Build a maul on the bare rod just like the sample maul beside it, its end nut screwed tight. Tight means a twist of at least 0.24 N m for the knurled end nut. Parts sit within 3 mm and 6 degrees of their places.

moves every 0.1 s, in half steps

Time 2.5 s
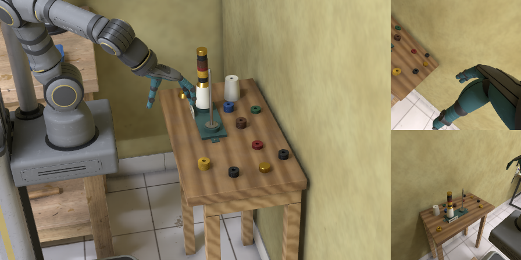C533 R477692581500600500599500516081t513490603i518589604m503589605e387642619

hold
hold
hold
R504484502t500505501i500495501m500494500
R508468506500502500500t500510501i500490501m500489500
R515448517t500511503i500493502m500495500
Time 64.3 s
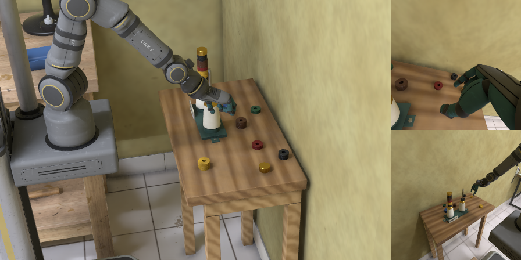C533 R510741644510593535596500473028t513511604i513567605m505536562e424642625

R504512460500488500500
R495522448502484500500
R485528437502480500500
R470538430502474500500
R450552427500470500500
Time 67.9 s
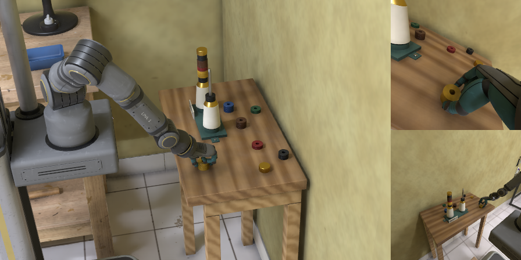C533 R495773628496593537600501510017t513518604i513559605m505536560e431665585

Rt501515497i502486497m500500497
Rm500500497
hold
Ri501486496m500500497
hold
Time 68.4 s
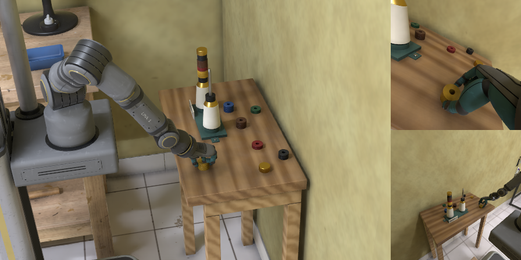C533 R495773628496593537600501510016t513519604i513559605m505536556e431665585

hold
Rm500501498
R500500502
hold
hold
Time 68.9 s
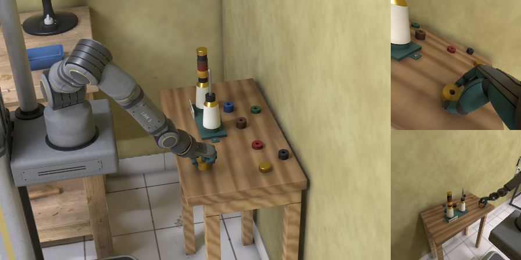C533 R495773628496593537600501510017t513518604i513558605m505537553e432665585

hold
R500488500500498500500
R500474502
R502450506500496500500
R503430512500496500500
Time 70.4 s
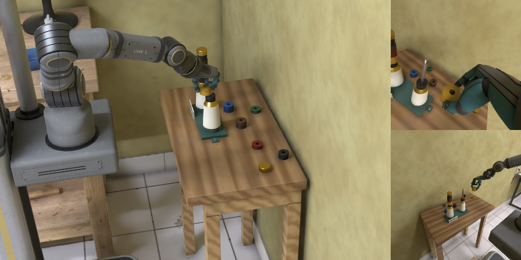C533 R499722653491593535598501522017t513518604i513558605m505537553e414655588

R519424589502492500500e534482534
R519436595502492500500e540478544
R519462591502494500500
R518488579502496500500
R511512549
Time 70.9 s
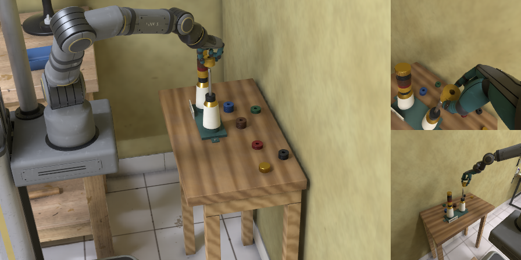C533 R503712673489593536596501527017t513518604i513558605m505537553e423650598

R505520520500498498500
R502518502
hold
hold
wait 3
R498502498
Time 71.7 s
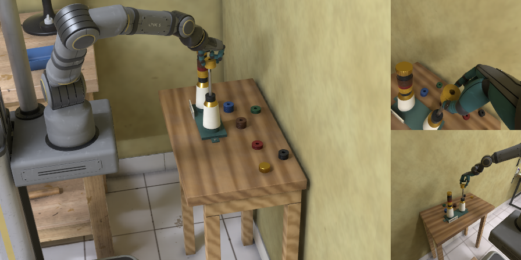C533 R503715674490593536596500527017t513518604i513558605m505537553e425650600

R496504498
R496508498
R498512498
R500514498
R500512498
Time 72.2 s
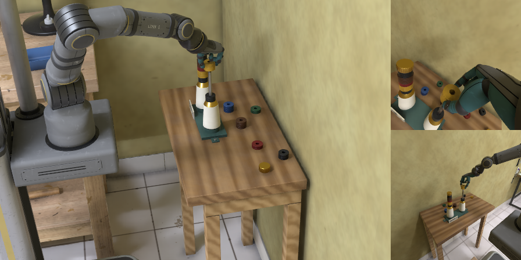C533 R503717674490593536596500527017t513518604i513558605m505537553e425650600

hold
hold
hold
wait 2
R500520500
R500542500
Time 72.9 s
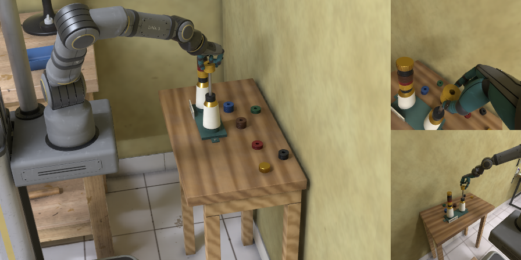C533 R502719674490593536596500527017t513518604i513558605m505537553e425649601

R500560502
R500566502
R500570500
R500568500
R500554498
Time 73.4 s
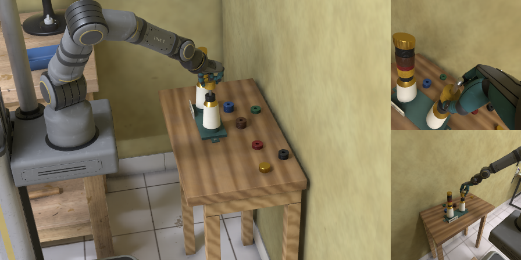C533 R502734674489593536596501527017t513518604i513558605m505537553e431649606

R502536498
hold
R500506500
hold
hold
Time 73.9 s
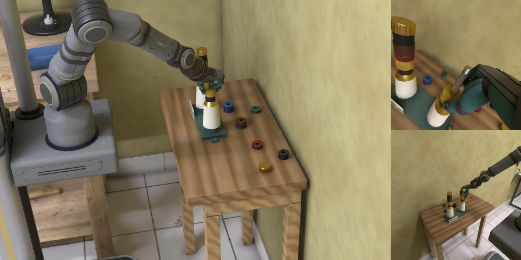C533 R502739674490593536596500527017t513518604i513558605m505537553e433649608

hold
Rt500508499i501493499
Rt501500500i500499500
Rt500499500i500501500
Rt500498500i500501500
Rt500498500i500502500
Rt500497500i500503500
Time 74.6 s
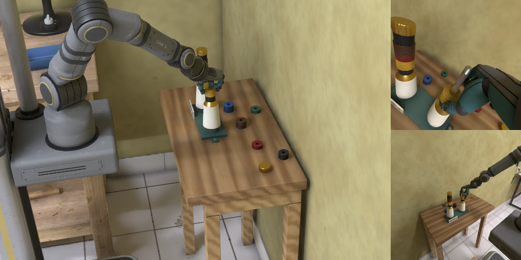C533 R502739674490593536596500527021t513516605i512561605m505537553e433649609

Rt500494500i500507500m500499503
Rt500496500m500499506
Rt500497500m500499506
Rm500500505
Rm500500504
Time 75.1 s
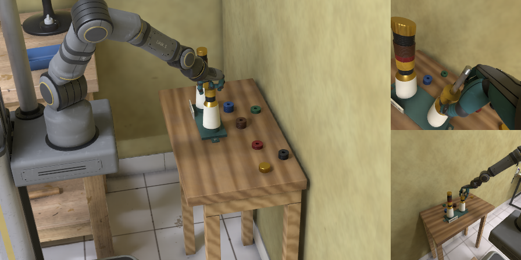C533 R502739674490593536596500527028t513511605i512567605m505536560e433649609

hold
hold
hold
R505492486500502500500
R512482473500504500500
R527476451500508500500
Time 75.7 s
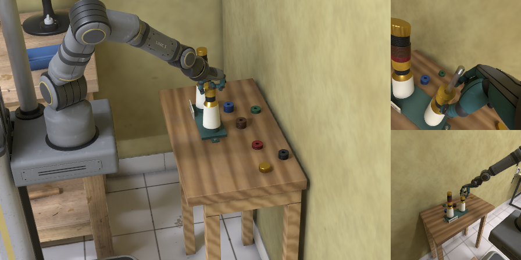C533 R504737671490593536597500525028t513511605i512567605m505536562e432650607

R542478438500510500500
R562494427500512500500
R578514422500514500500
R586536425500512500500
R588554431500512500500e556562467
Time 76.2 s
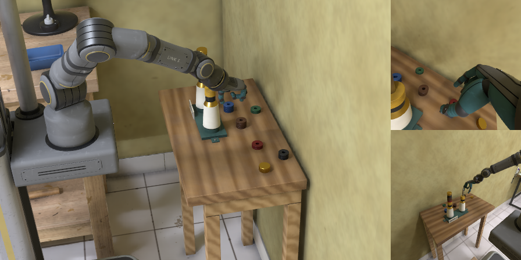C533 R519739655493593537599501516028t513511605i512567605m505536562e435657597

R583574443500510500500e561568477
R575588454500510500500
R560594471
R545590484498504498500
R528576494498504498500
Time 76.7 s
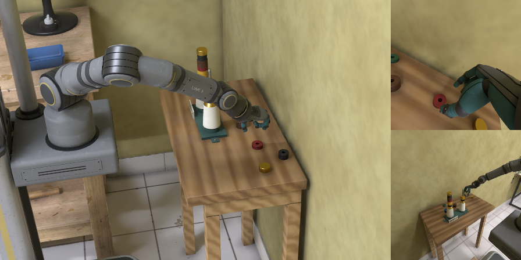C533 R534759646495593537599501511028t513511605i512567605m505536562e449673594

R518558499
R508534502
hold
hold
hold
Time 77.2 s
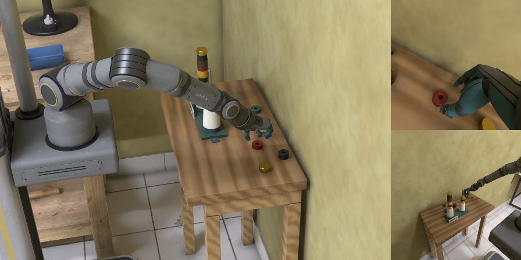C533 R535765647496593537599501510028t513511605i512567605m505536562e453676597

R502510506
R501524514
R501538518
R499542518
R499536514
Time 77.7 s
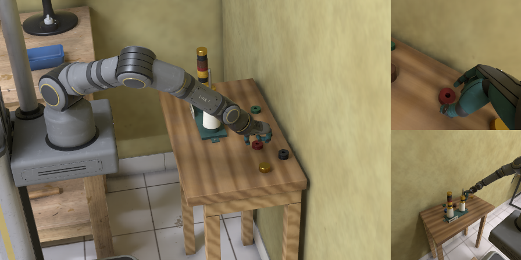C533 R535772650496593537599501510028t513511605i512567605m505536562e456678601

R499524510
R500512506
hold
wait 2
Rt500505500i500495500
hold
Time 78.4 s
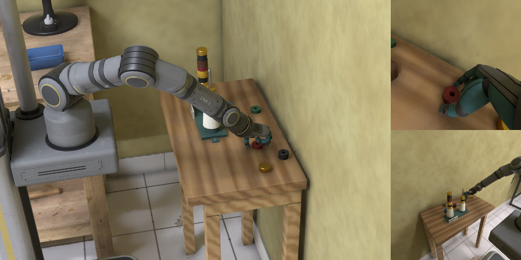C533 R535774651496593537599501510028t513511605i512567605m505536562e458679603

Ri500495500
Rt500505500i500495500
Ri500495500
Rt500505500i500495500
Rt499505500i500495500
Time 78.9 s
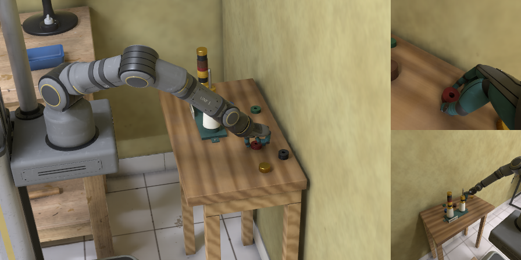C533 R535774651496593537599501510021t513514605i513559605m505536562e458679603

Rt499506500i500495500
Rt499502500i500498500
Rt500508498i501494498m500500499
Rt501514497i502488497m500500497
Rt501518496i502485495
Rm500500497
